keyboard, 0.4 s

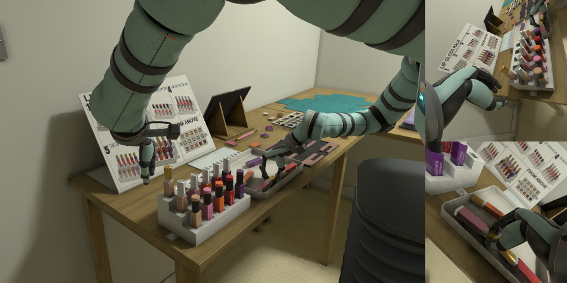R 170 447 828, -8 99 -13, -83 0 55, 15, tips 13 23 105, 18 51 106, 3 51 106. L -131 292 557, 0 100 0, 6 0 -100, 21, tips 13 -22 104, 18 -56 105, 4 -56 105. Base. Camera 466, 0 37 93, 100 0 0

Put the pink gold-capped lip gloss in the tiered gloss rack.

R> x15 thumb 1 21 -7 index -1 -11 -5 middle 1 -3 -2
